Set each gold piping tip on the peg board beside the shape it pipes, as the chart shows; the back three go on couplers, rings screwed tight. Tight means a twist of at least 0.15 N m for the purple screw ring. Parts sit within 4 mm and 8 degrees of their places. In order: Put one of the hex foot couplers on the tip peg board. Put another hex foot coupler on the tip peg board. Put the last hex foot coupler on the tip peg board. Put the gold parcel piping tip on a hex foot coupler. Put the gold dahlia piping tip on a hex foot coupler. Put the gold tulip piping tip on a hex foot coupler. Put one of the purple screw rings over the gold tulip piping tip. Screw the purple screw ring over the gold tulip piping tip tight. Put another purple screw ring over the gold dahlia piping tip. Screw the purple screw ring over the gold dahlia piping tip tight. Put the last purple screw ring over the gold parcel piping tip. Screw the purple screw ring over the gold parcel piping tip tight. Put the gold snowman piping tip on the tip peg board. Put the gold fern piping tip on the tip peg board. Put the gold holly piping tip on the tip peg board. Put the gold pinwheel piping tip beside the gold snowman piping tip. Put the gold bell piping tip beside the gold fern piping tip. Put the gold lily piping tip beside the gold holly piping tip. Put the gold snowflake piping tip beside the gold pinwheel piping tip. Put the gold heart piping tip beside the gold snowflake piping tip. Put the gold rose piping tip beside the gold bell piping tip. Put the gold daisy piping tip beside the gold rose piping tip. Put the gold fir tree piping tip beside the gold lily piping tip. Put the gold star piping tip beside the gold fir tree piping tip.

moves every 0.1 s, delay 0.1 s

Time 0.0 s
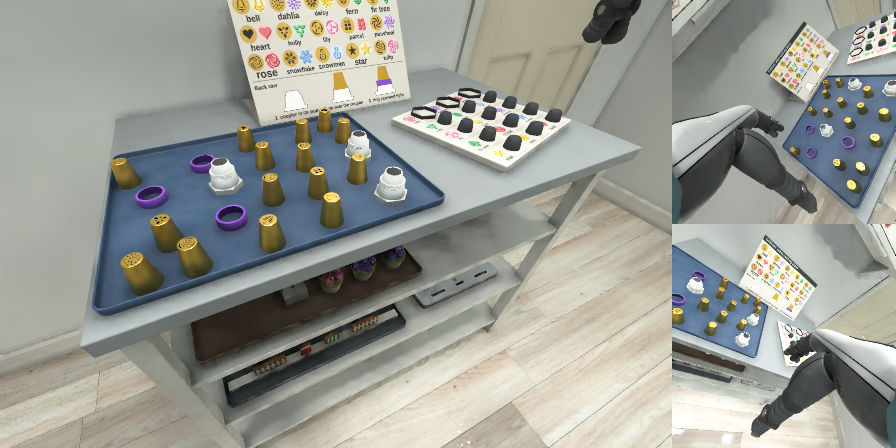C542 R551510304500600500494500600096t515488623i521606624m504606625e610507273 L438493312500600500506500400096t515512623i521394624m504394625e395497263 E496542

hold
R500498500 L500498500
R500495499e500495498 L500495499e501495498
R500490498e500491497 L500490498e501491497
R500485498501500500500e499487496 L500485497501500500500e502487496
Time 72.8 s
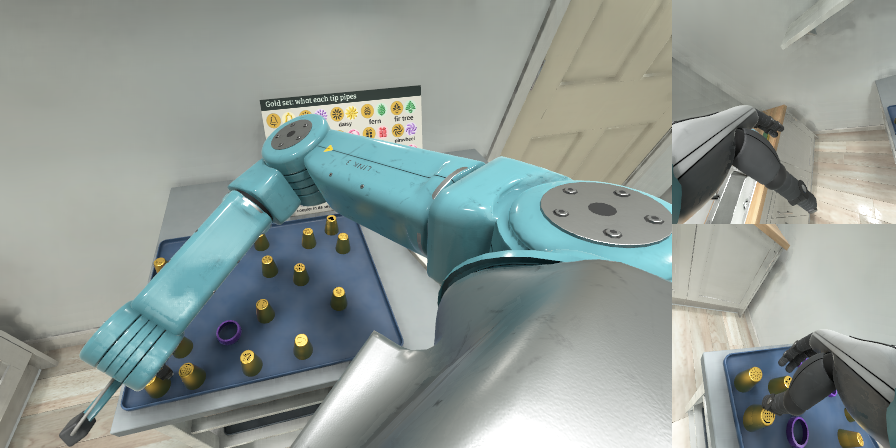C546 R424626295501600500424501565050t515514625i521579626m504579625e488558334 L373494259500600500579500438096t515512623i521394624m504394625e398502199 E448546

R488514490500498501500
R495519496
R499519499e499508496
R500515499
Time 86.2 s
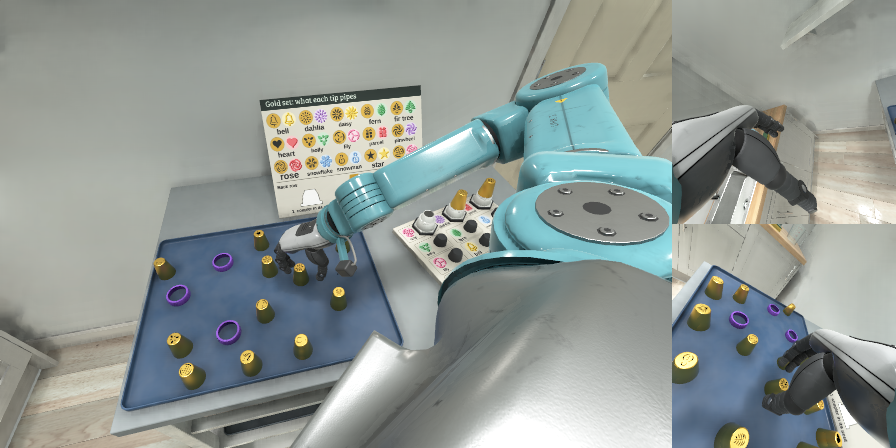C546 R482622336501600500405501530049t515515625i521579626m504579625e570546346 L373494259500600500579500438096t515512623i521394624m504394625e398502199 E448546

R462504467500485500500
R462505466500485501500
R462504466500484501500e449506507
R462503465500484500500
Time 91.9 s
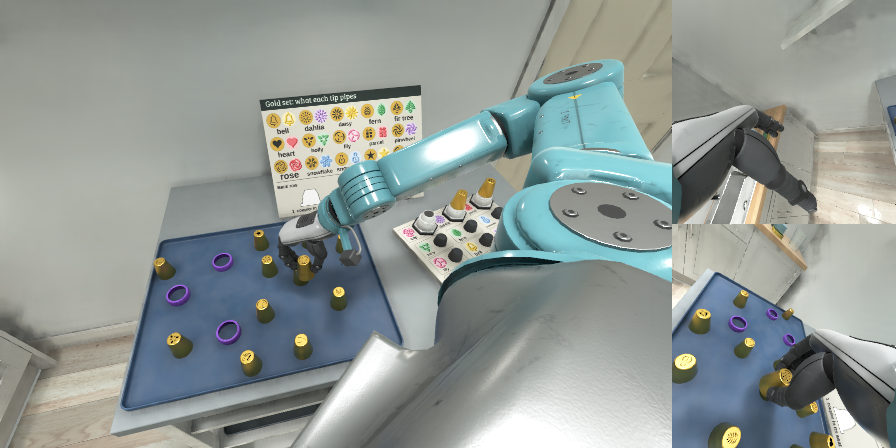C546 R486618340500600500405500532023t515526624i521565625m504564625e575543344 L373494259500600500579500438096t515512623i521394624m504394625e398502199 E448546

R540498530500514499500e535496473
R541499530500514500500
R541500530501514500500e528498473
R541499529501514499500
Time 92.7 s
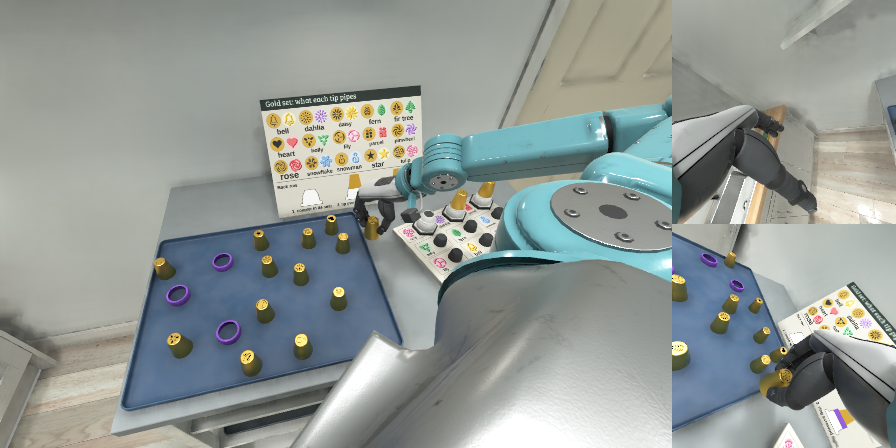C546 R522616365500600500426500567023t515526624i521565625m504564625e599539321 L373494259500600500579500438096t515512623i521394624m504394625e398502199 E448546

R544497527500514500500
R545498528501514500500
R544500526500514500500e506497489
R538502523500513500500
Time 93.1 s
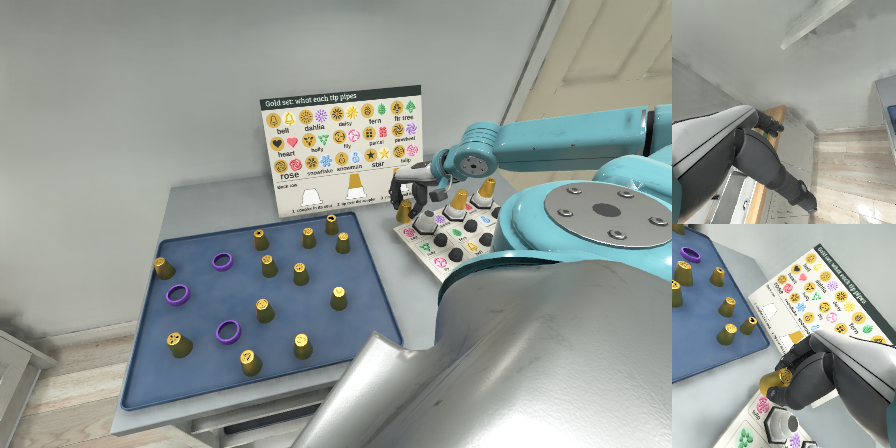C546 R541615377500600500441500581023t515526624i521565625m504564625e604536314 L373494259500600500579500438096t515512623i521394624m504394625e398502199 E448546

R533503519500511499500
R527506514500509499500
R521508511501507500500
R514510507501504500500
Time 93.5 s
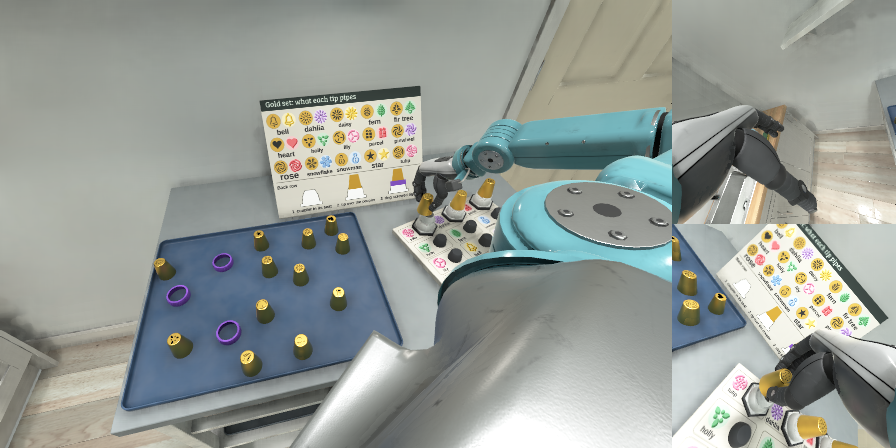C546 R554618384500600499455501589023t515526624i521565625m504564625e605536312 L373495259500600500579500438096t515512623i521394624m504394625e398503199 E448546

R507510503
R502510501
R500508500
R499507500
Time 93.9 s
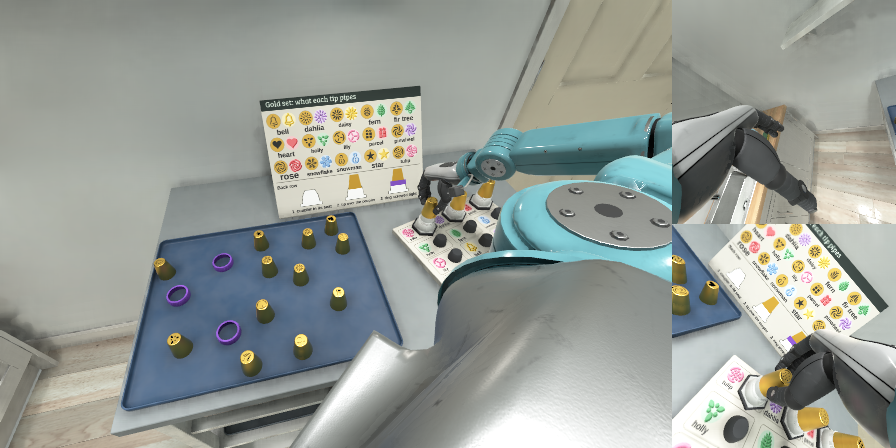C546 R557622385500600500457500590023t515526624i521565625m504564625e604537313 L373495259500600500579500438096t515512623i521394624m504394625e398503199 E448546

R499506500
hold
R500501500
hold
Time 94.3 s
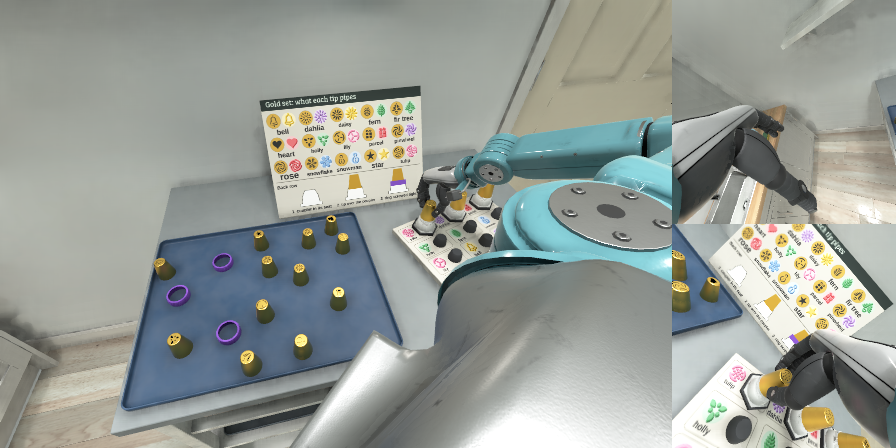C546 R556624385500600500457500590023t515526624i521565625m504564625e604538314 L373495259500600500579500438096t515512623i521394624m504394625e398503199 E448546

hold
R500501499
R500502499
R500503500
R500503500
R499503500
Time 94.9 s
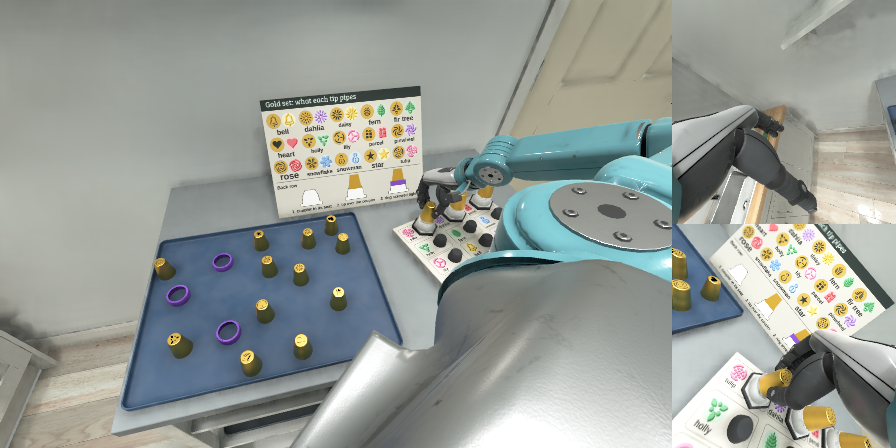C546 R556625385500600500456500590023t515526624i521565625m504564625e604538314 L373495259500600500579500438096t515512623i521394624m504394625e398503199 E448546

R499502500
R500501500
hold
hold
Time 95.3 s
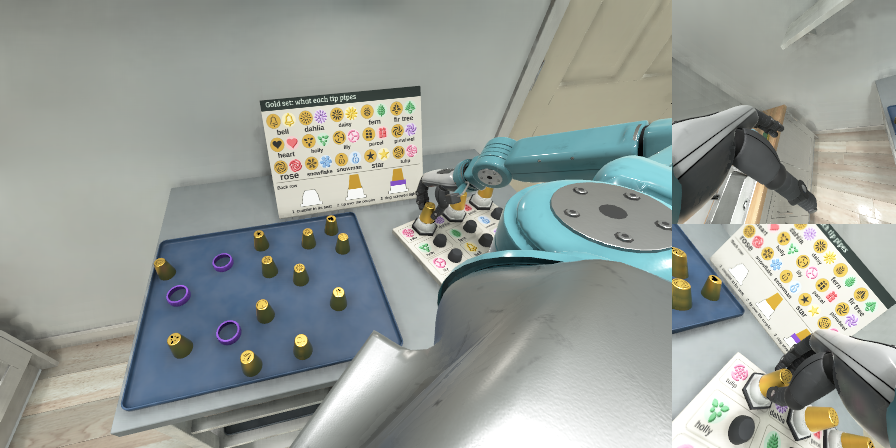C546 R556626385500600500456500590023t515526624i521565625m504564625e603539314 L373495259500600500579500438096t515512623i521394624m504394625e398503199 E448546

Rt501506499i499495499m500499500
Rt499500500i500499500m500499500
Rt500499500i500501500m500501500
Rt500499500i500502500m500502500
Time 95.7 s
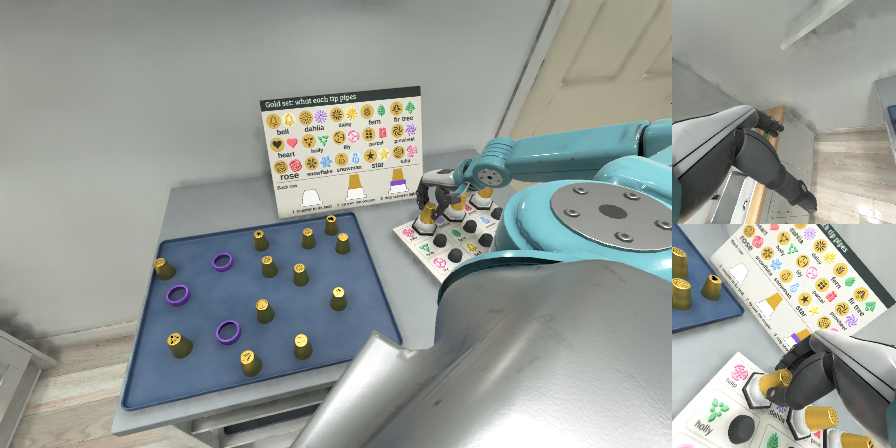C546 R556626385500600500456500590025t515525625i521565626m504564625e603539314 L373495259500600500579500438096t515512623i521394624m504394625e398503199 E448546

Rt500498500i500503500m500503500
Rt500498500i500503500m500503500
Rt500492500i500509500m500509500
Rt500488500i500513500m500514500
Rt500484500i500516500m500516500
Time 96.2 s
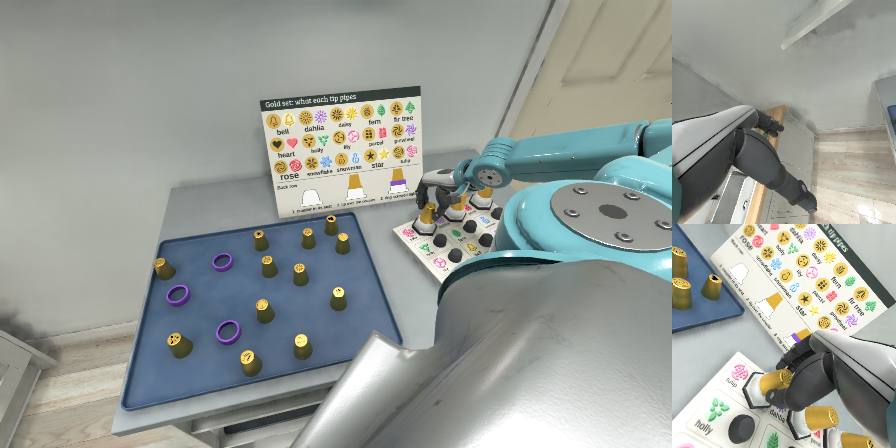C546 R556626385500600500457500590033t515522625i521570626m504569625e603539314 L373495259500600500579500438096t515512623i521394624m504394625e398503199 E448546

Rt500489500m500512500
hold
hold
hold
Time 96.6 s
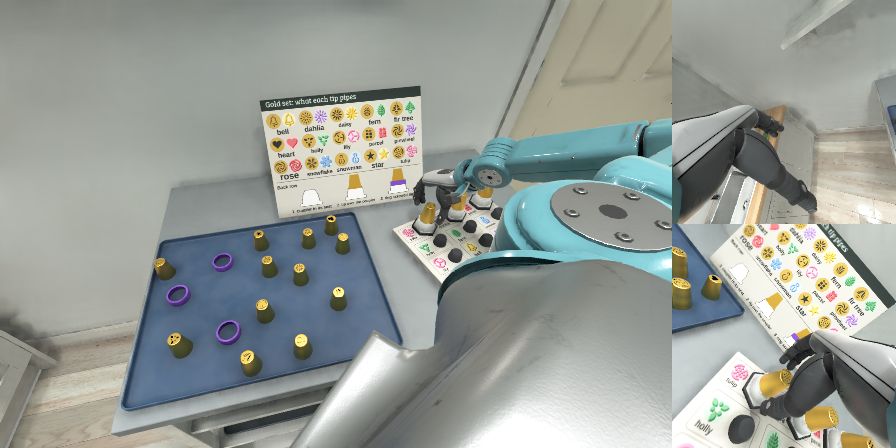C546 R556626385500600500456500590064t515507625i521586626m504586625e603539314 L373495259500600500579500438096t515512623i521394624m504394625e398503199 E448546

hold
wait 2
R500495500e501501497
R500489500
R499482499
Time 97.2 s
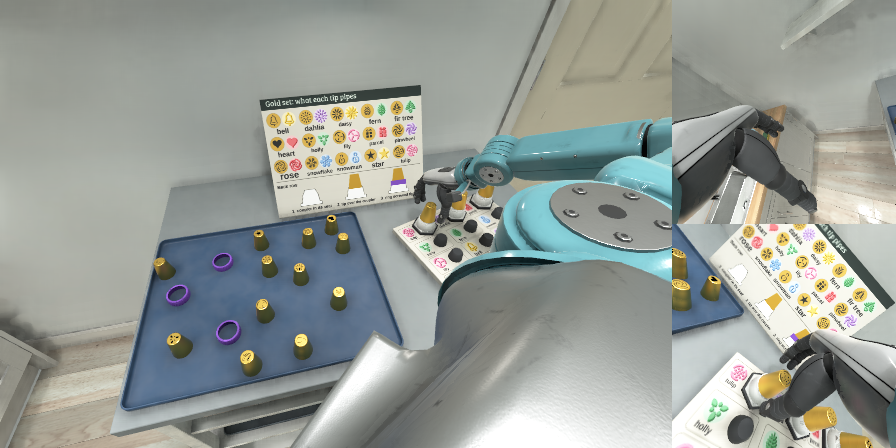C546 R557622385500600500456500590064t515507625i521586626m504586625e604537313 L373494259500600500579500438096t515512623i521394624m504394625e398502199 E448546

R498478498
R491481494499498500500
R482486489499496500500
R470492484500493500500e500503500
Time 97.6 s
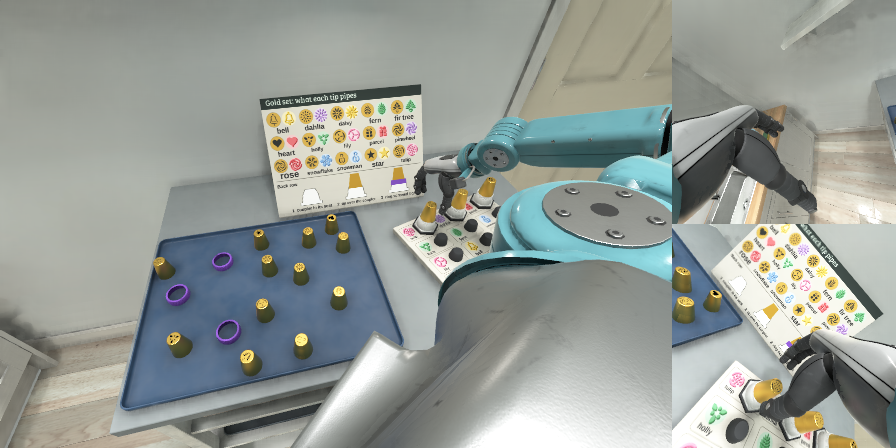C546 R554615383500600500455500589064t515507625i521586626m504586625e605535311 L373493259500600500579500438096t515512623i521394624m504394625e398502200 E448546

R461497481500491500500
R456501478500489500500
R456504475500489500500
R455505474500489500500e493510515
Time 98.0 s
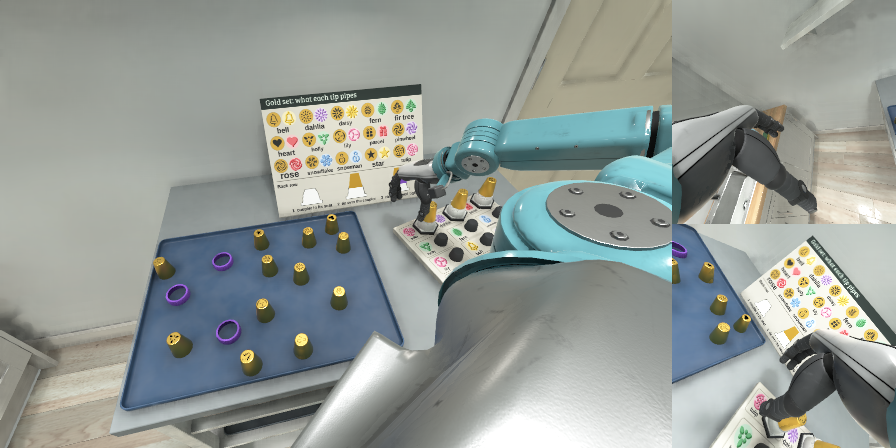C546 R537614375501600500443500582064t515507625i521586626m504586625e604536313 L373493259500600500579500438096t515512623i521394624m504394625e398502199 E448546

R455505474500489500500
R456505475500489501500
R456506474499489500500
R456505474499489500500
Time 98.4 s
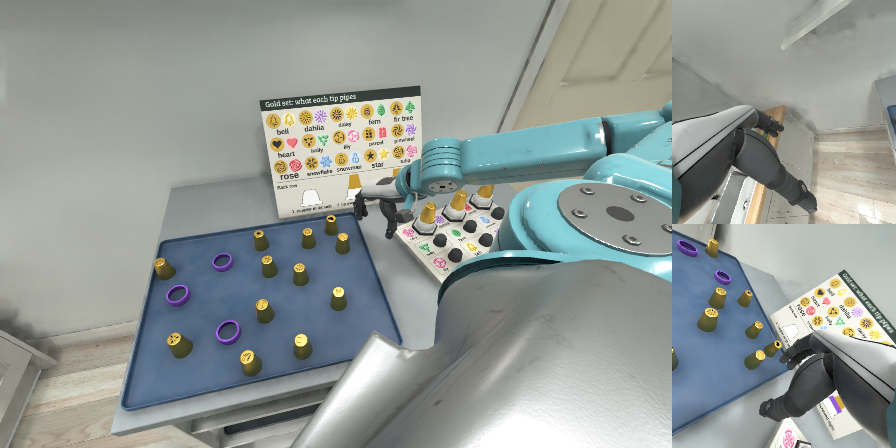C546 R518617364500600500431500572064t515507625i521586626m504586625e599541321 L373494259500600500579500438096t515512623i521394624m504394625e398502199 E448546

R457506473500489500500
R457507472500489501500
R456507471500489501500
R457507470500489500500
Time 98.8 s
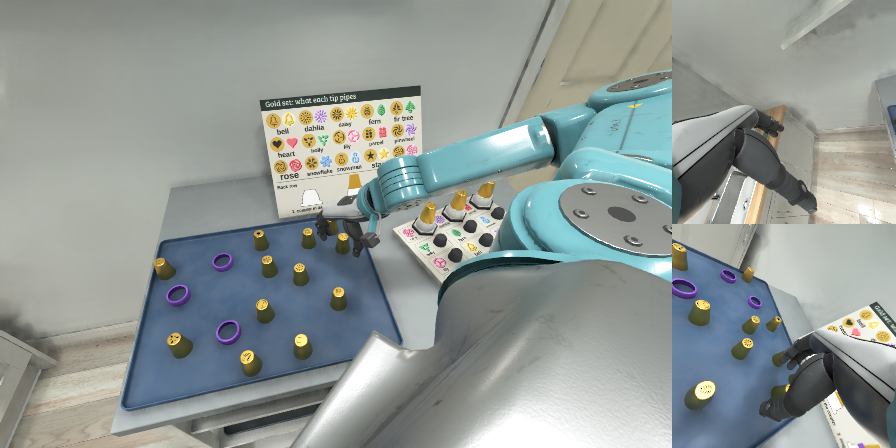C546 R497620351500600500419500558064t515507625i521586626m504586625e584543337 L373494259500600500579500438096t515512623i521394624m504394625e398502199 E448546

R458506471500489500500
R458505471499489500500
R457505471499489500500
R457506471500489500500e446504520
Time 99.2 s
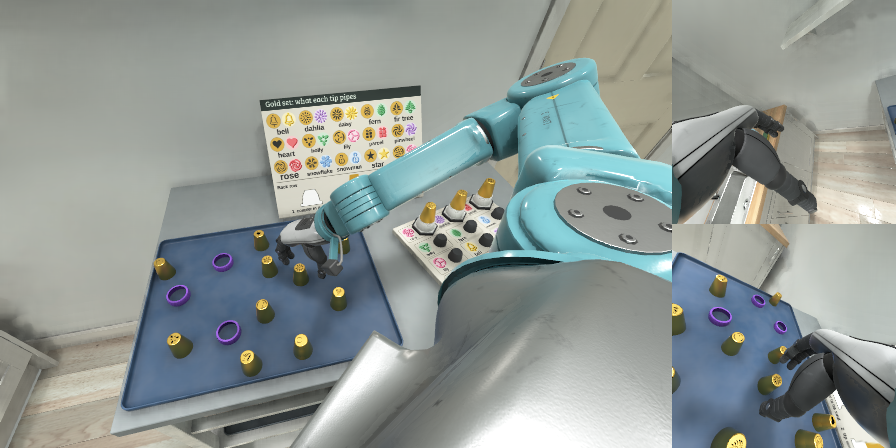C546 R481622340501600500411501546064t515507625i521586626m504586625e570544346 L373494259500600500579500438096t515512623i521394624m504394625e398502199 E448546

R457506472500489501500
R457504471500489501500
R459503470500489500500e447504507
R463503472500490500500
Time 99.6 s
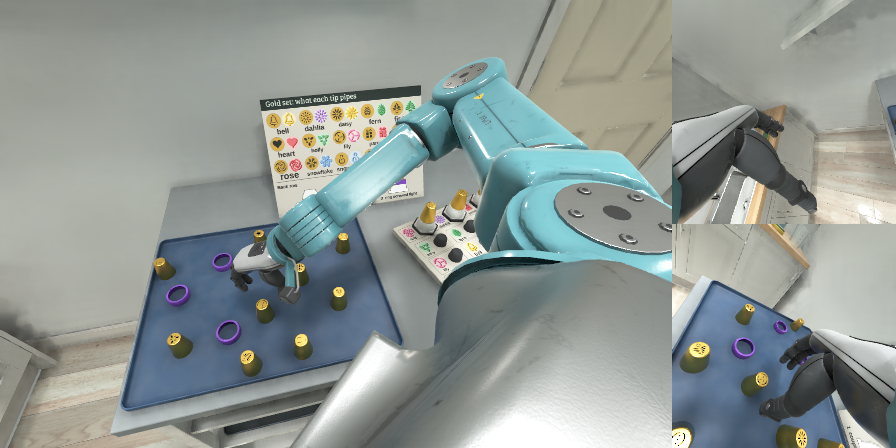C546 R461624325501600500404501529064t515507625i521586626m504586625e541546354 L373494259500600500579500438096t515512623i521394624m504394625e398502199 E448546

R467504476500491500500
R472505480500493501500
R479508484500494501500
R487514491e481507496
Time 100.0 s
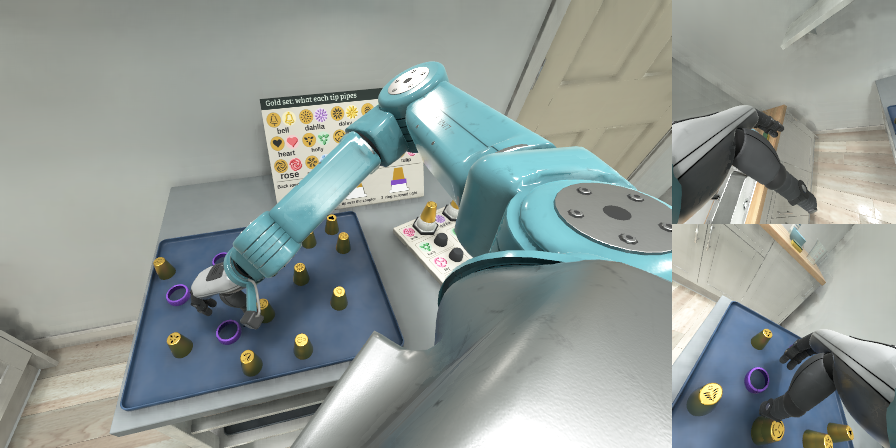C546 R450626317500600500402500519064t515507625i521586626m504586625e529548353 L373494259500600500579500438096t515512623i521394624m504394625e398502199 E448546

R493520496500498500500
R497520499
R500517500
R501512501
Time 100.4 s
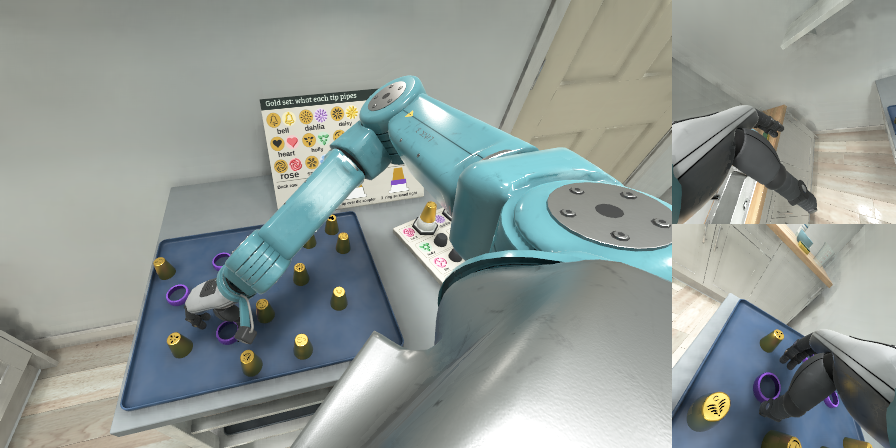C546 R447634316501600500401501516064t515507625i521586626m504586625e523552352 L373494259500600500579500438096t515512623i521394624m504394625e398502199 E448546

R500510501
R500508500
R500507499
R500504500
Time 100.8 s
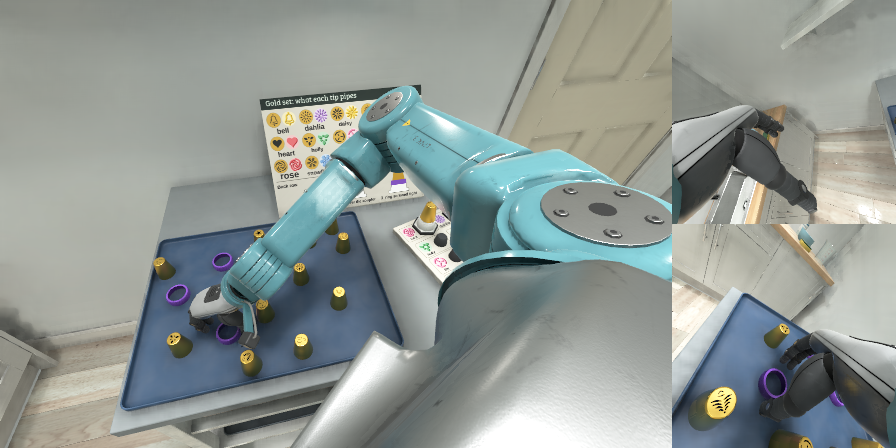C546 R447638316500600500401500516064t515507625i521586626m504586625e523556351 L373494259500600500579500438096t515512623i521394624m504394625e398502199 E448546

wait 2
R500500500
hold
R500501500
R500503501
R500503501
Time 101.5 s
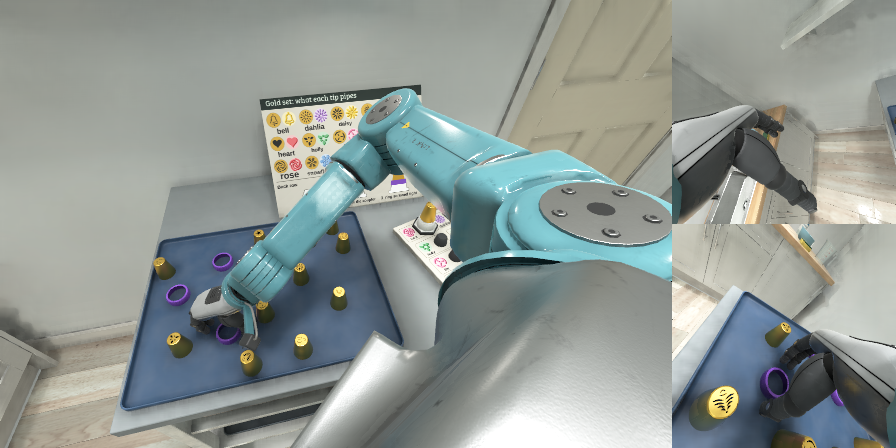C546 R447639316500600500401500516064t515507625i521586626m504586625e523556351 L373494259500600500579500438096t515512623i521394624m504394625e398502199 E448546

R501502501
R501502501
hold
hold
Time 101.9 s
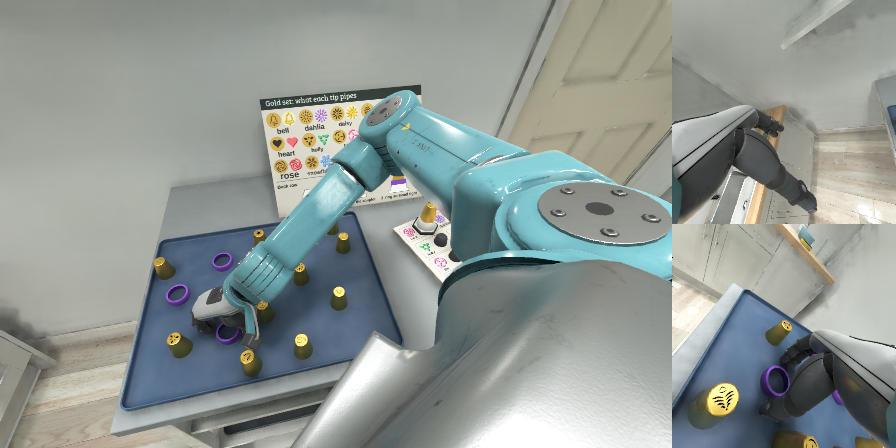C546 R447640316500600500401500516064t515507625i521586626m504586625e523557351 L373494259500600500579500438096t515512623i521394624m504394625e398502199 E448546

hold
Rt500504500i500496500m500495500
hold
Rm500495500
Rt500504500i500496500m500495500
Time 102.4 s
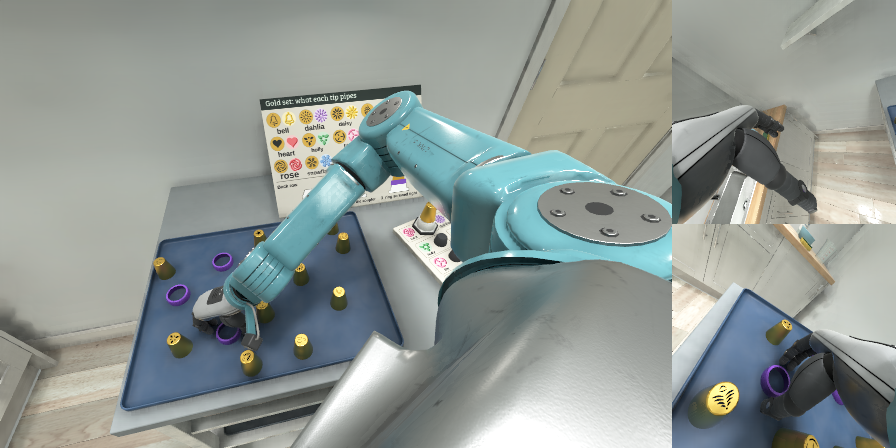C546 R447640316500600500401500516057t515510625i521583626m504582625e523557351 L373494259500600500579500438096t515512623i521394624m504394625e398502199 E448546

Ri500496500m500495500
Rt500504500i500495500m500495500
Rt500504500i500495500m500495500
Rt500504500i500494500m500495500
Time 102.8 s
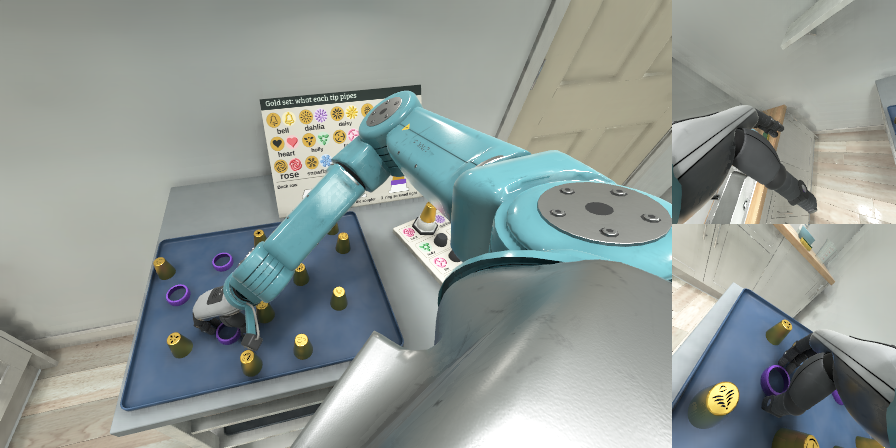C546 R447640316500600500401500516048t515513625i521578626m504576625e523557351 L373494259500600500579500438096t515512623i521394624m504394625e398502199 E448546

Rt500504500i500494500m500495500
Rt500504500i500494500m500495500
Rt500500499m500495500
Rt500502500m500499500
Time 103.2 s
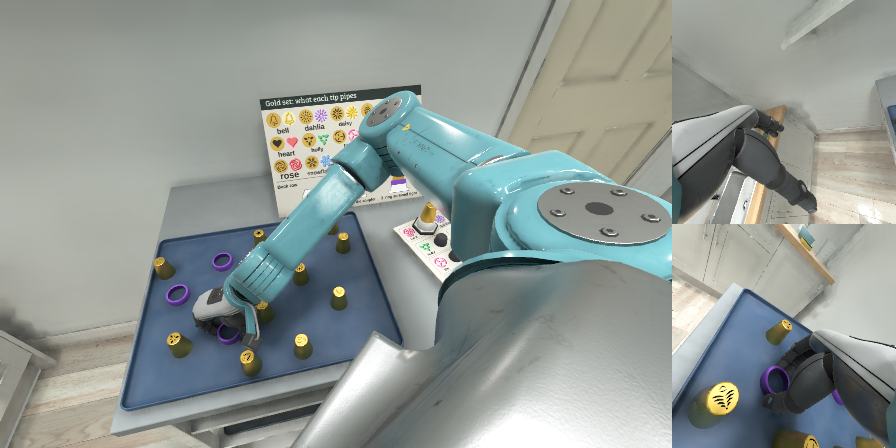C546 R447640316500600500401500516040t515516625i521572626m504571626e523557351 L373494259500600500579500438096t515512623i521394624m504394625e398502199 E448546

Rt501510499i500494499m500499499
Rt501518497i500491497m500497498
Rt502521496i499488497m501495498
hold
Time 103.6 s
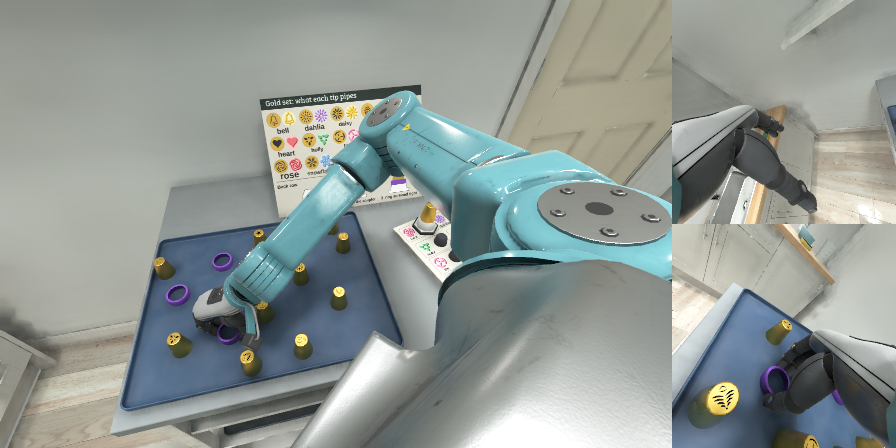C546 R447640316500600500401500516038t515517624i522571626m504570625e523557351 L373494259500600500579500438096t515512623i521394624m504394625e398502199 E448546

Rt501520496i499486496m501493498
hold
hold
R500495499
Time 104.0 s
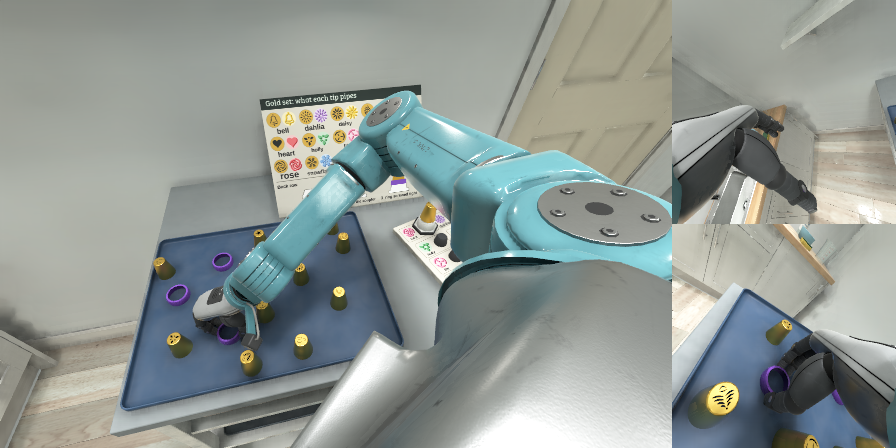C546 R447640316500600500401500516037t515518624i521571625m504570625e523557351 L373494259500600500579500438096t515512623i521394624m504394625e398502199 E448546

R500489499
R500483500
R499478500e502484503
R500474500
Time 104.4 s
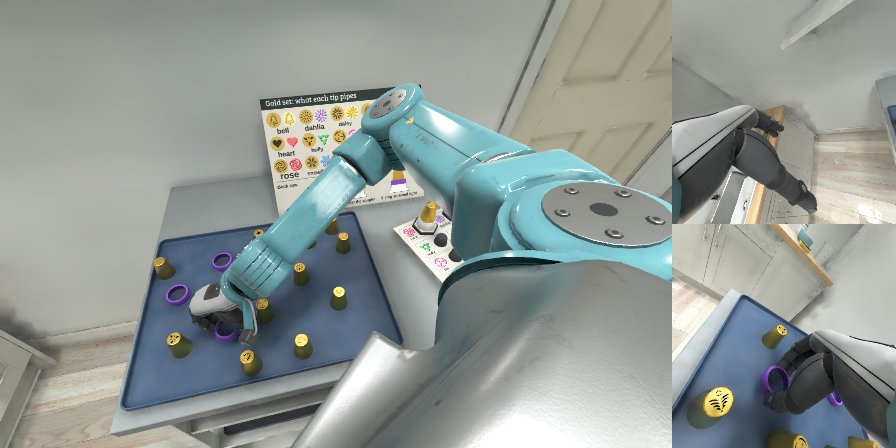C546 R447635316500600500401500516037t515518624i521571625m504570625e524554352 L373494259500600500579500438096t515512623i521394624m504394625e398502199 E448546

R502473502
R511479507
R520486513
R530492520e538489504
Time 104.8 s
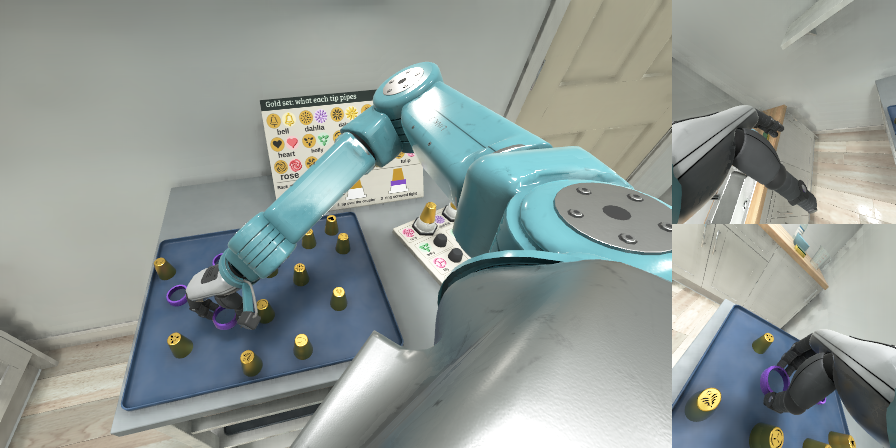C546 R451625319500600500401500516037t515518624i521571625m504570625e531547354 L373494259500600500579500438096t515512623i521394624m504394625e398502199 E448546

R537496524
R541496525
R543495526
R544495526
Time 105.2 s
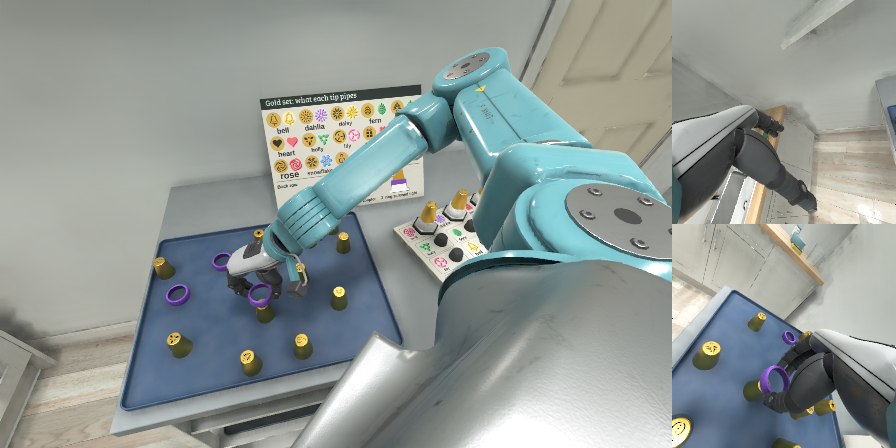C546 R466622328500600500401500516037t515518624i521571625m504570625e547544353 L373494259500600500579500438096t515512623i521394624m504394625e398502199 E448546

R544495525
R543495526
R542494528
R542493530
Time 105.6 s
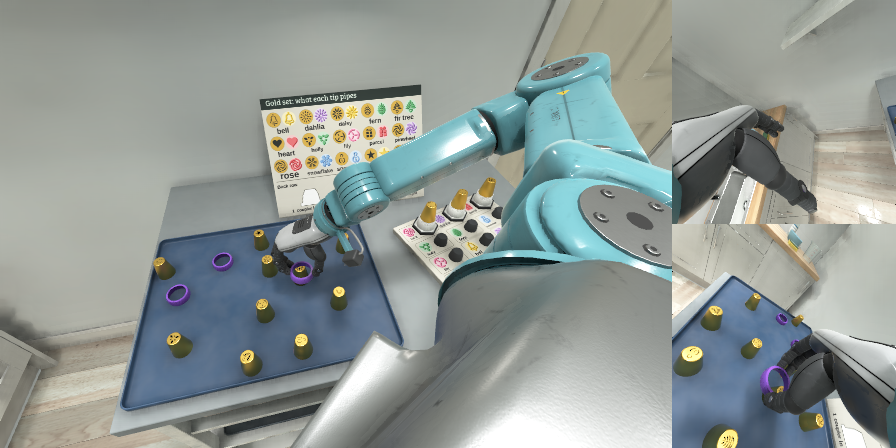C546 R485620339500600500401500517037t515518624i521571625m504570625e572542345 L373494259500600500579500438096t515512623i521394624m504394625e398502199 E448546

R542493529e539499471
R542494528
R542494528
R542494527
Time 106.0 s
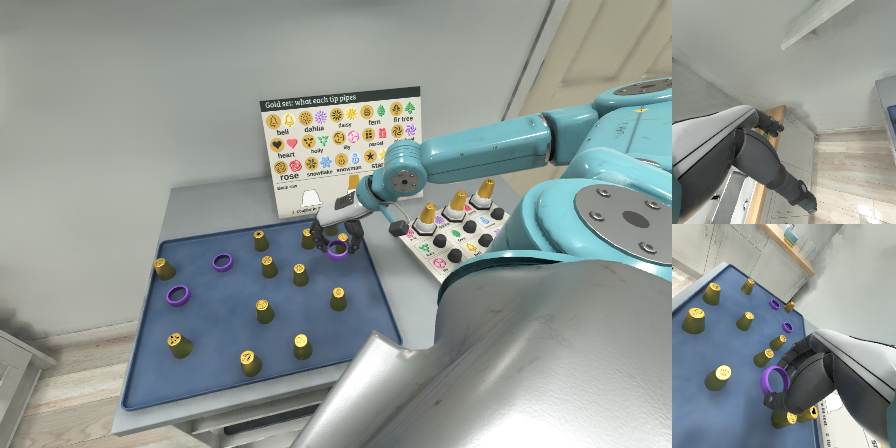C546 R505618353500600500401500517037t515518624i521571625m504570625e592543330 L373495259500600500579500438096t515512623i521394624m504394625e398503199 E448546

R541494527
R542495526e516503479
R542494526
R543494526
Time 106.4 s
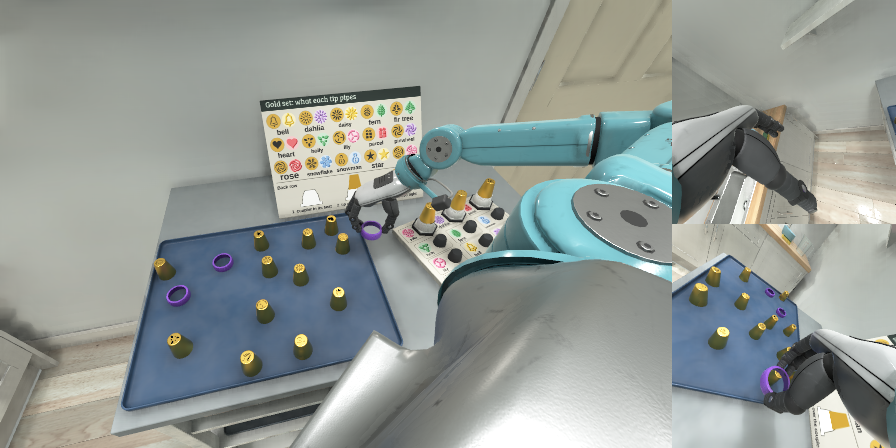C546 R523615364500600500401500517037t515518624i521571625m504570625e600544320 L373495259500600500579500438096t515512623i521394624m504394625e398503199 E448546

R543495526
R543497527e504508492
R542498528
R539498526
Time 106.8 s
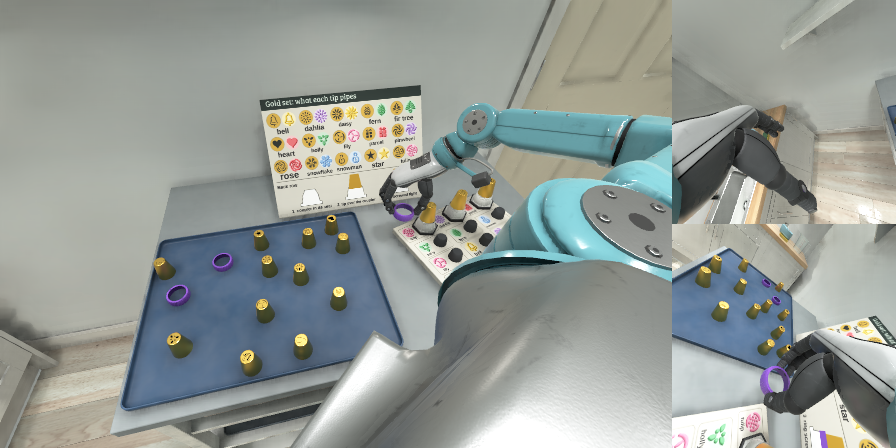C546 R539613374500600500401500516037t515518624i521571625m504570625e602545317 L373494259500600500579500438096t515512623i521394624m504394625e398502199 E448546

R535499523
R529502518
R523506513
R516512509
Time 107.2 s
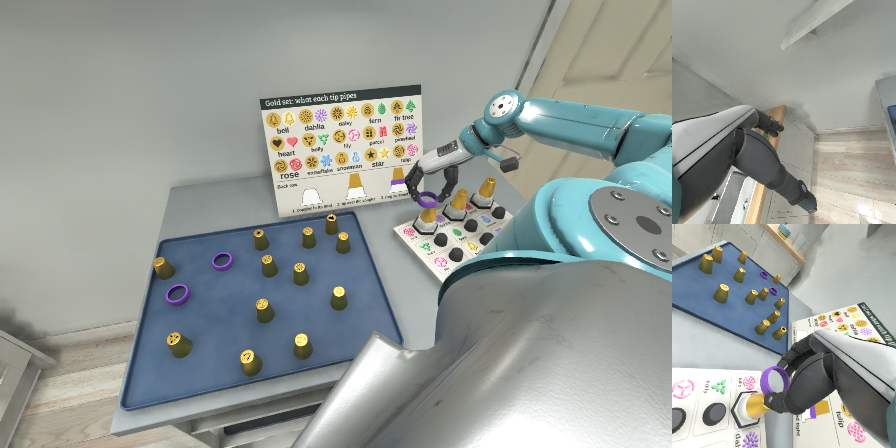C546 R554613383500600500401500516037t515518624i521571625m504570625e601547318 L373494259500600500579500438096t515512623i521394624m504394625e398502199 E448546

R509518506
R504520503
R501518501
R500513500
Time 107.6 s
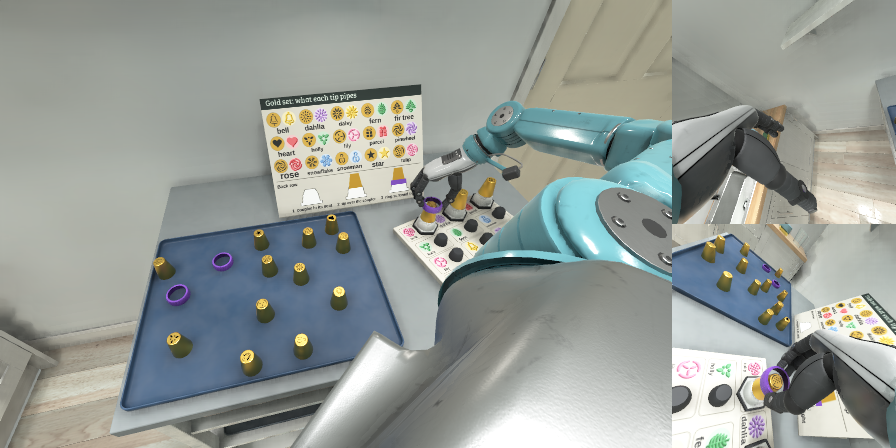C546 R557620385500600500401500516037t515518624i521571625m504570625e599548320 L373494259500600500579500438096t515512623i521394624m504394625e398502199 E448546

R500509500
R500508500
R500508500
R500507500
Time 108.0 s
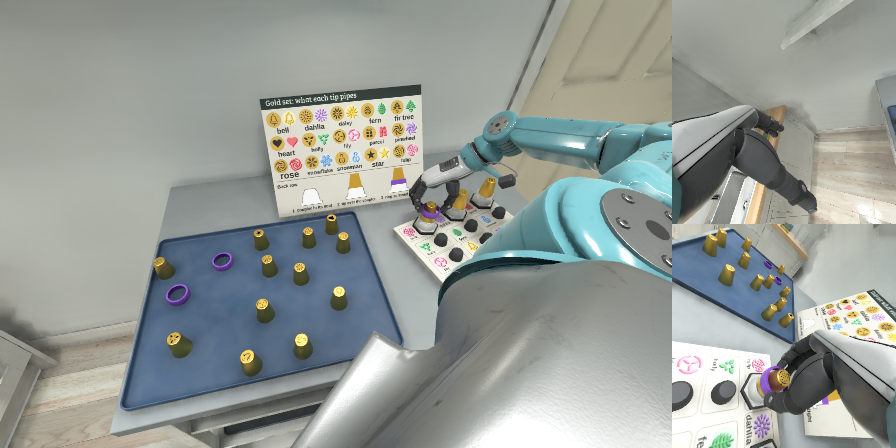C546 R557624385500600500401500516037t515518624i521571625m504570625e599549321 L373494259500600500579500438096t515512623i521394624m504394625e398502199 E448546

R500506501
R500504501
hold
R500500500
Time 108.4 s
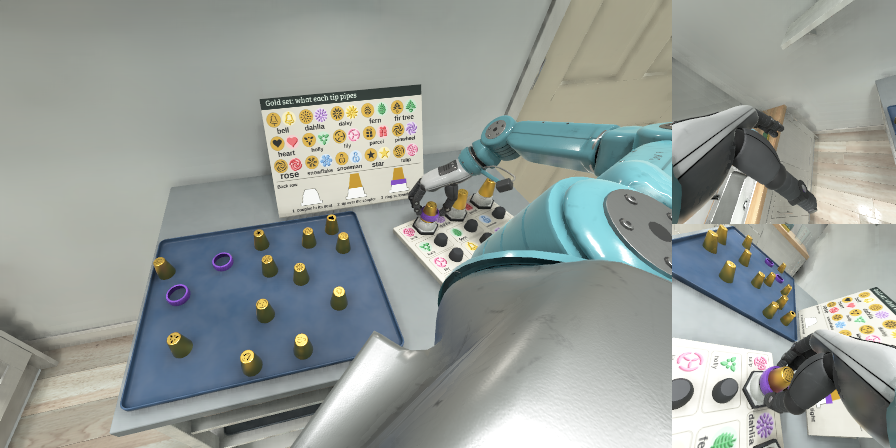C546 R557626385500600500401500516037t515518624i521571625m504570625e598550322 L373494259500600500579500438096t515512623i521394624m504394625e398502199 E448546

hold
Rt502520496i500487497m500494498
hold
R499502500
R499503500
R499503500
R499503499
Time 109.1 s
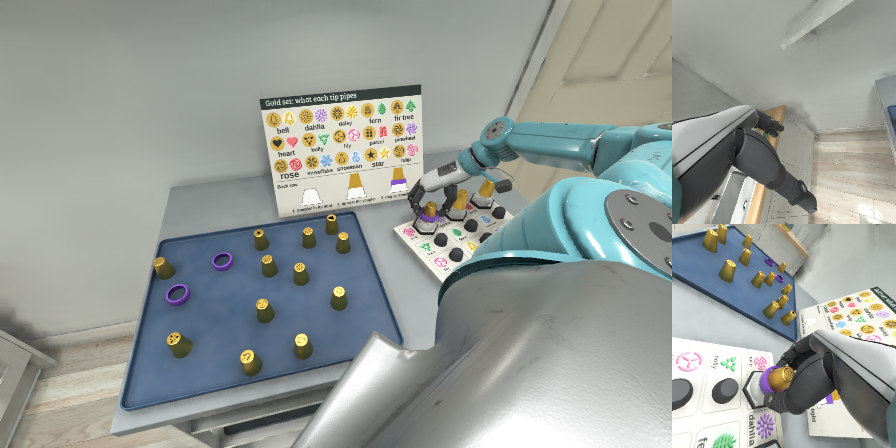C546 R556627385500600500401500516037t515518624i522571625m504570625e598550322 L373494259500600500579500438096t515512623i521394624m504394625e398502199 E448546

R500503499
R500503500
hold
R500502500
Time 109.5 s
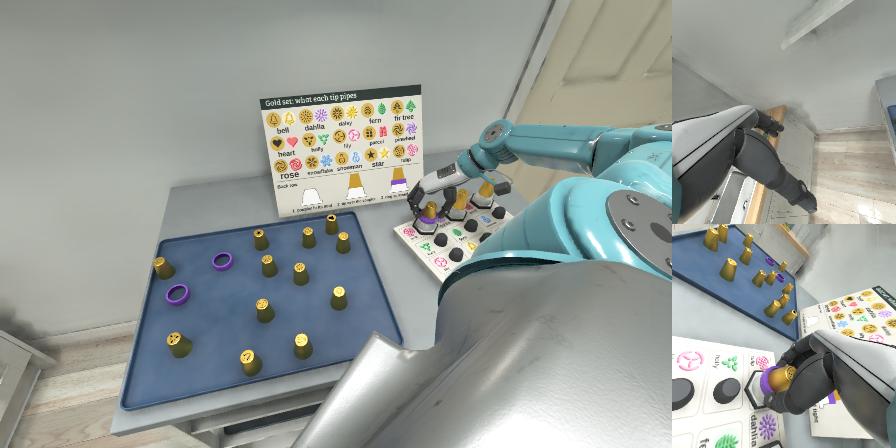C546 R556628385500600500401500516037t515518624i522571625m504570625e597550322 L373494259500600500579500438096t515512623i521394624m504394625e398502199 E448546

R500502500
hold
hold
hold
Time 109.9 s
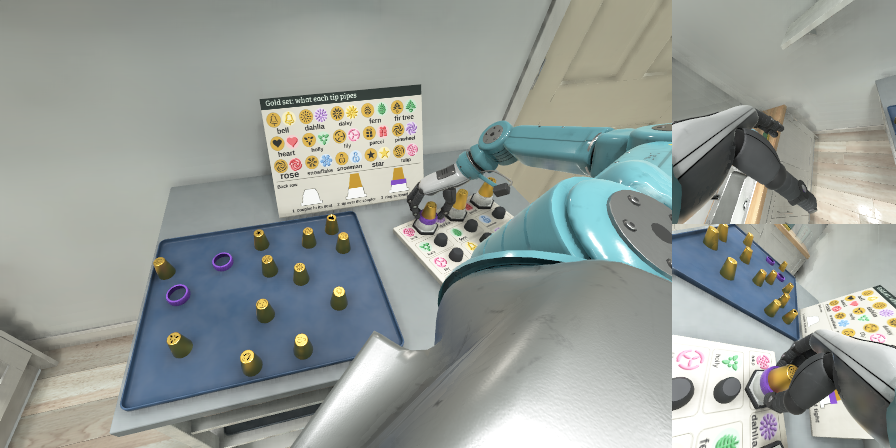C546 R556629385500600500401500516037t515518624i522571625m504570625e597550323 L373494259500600500579500438096t515512623i521394624m504394625e398502199 E448546

hold
hold
hold
R500501500
hold
R500502500
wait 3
Rt503520496m500494499
hold
hold
R501502500500504500500
R501502500500509500500
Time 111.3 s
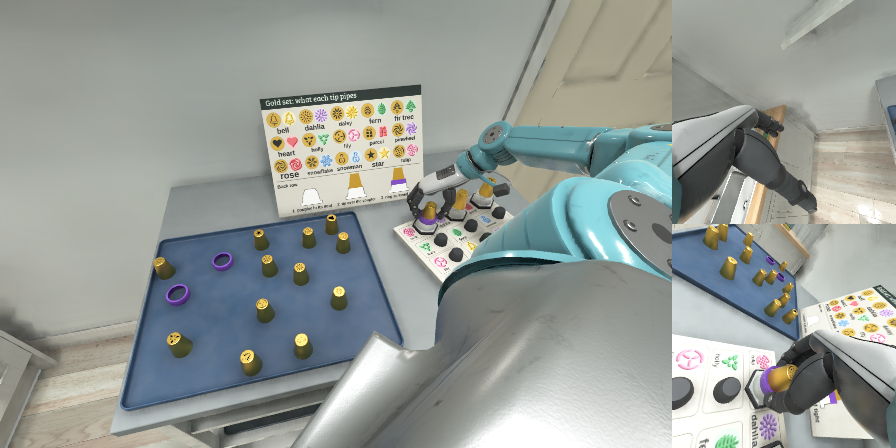C546 R556629385500600500401500516037t516518624i522571625m504569625e597551323 L373494259500600500579500438096t515512623i521394624m504394625e398502200 E448546

R501502500500514500500
R501503500499517500500
R501503500500519500500
R501502499500520500500
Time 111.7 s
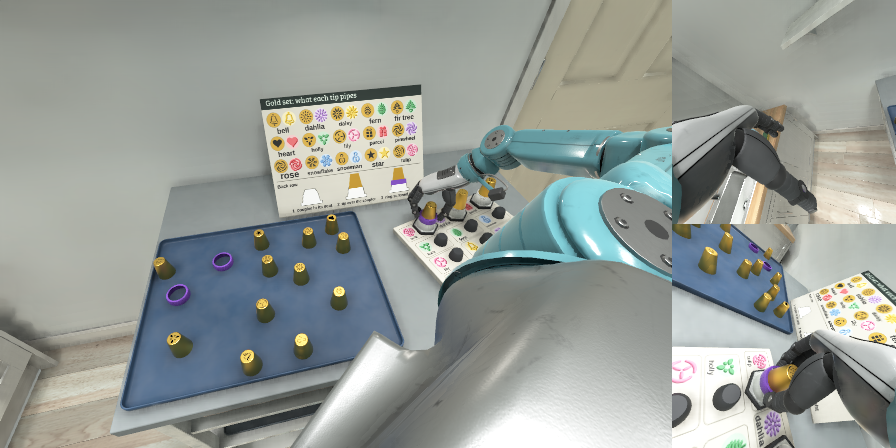C546 R556629385500600500407500537037t516518624i522571625m504569625e600548319 L373494259500600500579500438096t515512623i521394624m504394625e398502200 E448546

R501502500500520500500
R500502500500519500500
R501502500500520500500
R501502500500520500500
